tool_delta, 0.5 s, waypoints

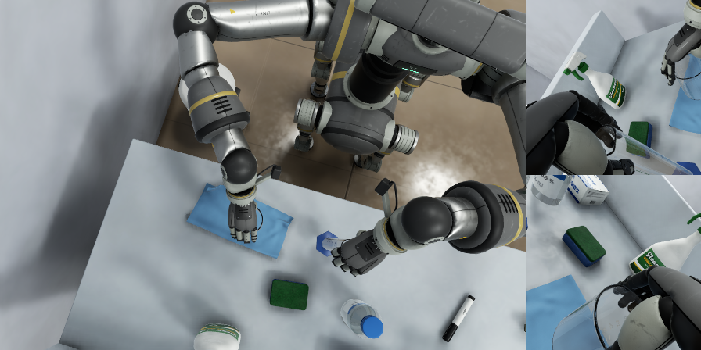R -28 937 54, 0 100 0, 6 0 -100, 69, tips 13 2 105, 19 89 104, 3 78 106, -10 79 102, -23 80 90. L 170 780 -10, 0 100 0, 83 0 56, 23, tips 13 -21 104, 17 -58 106, 4 -56 106, -10 -50 102, -23 -52 92. Camera 1059, 0 99 17, 100 0 0

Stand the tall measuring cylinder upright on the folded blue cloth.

R424466510500500502485t501520500i499491502m500495500r500500500 L596420500501501513485t502480494i499513496m500507498r500500500l500500500
